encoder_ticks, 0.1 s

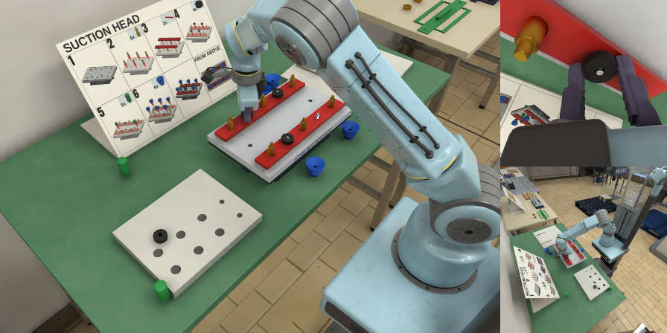R joints -28 43 -45 99 21 62 84, 585 -10 105, 1 1 -100, -73 68 0, 28. Torso joints 529. Base. Camera 31 583 769, 46 -50 -73, -74 -67 0
1729,2540,1541,3179,2287,2751,3003,28,529,0,0,2048

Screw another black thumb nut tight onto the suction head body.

1689,2573,1458,3189,2339,2798,3219,0,529,0,0,2048
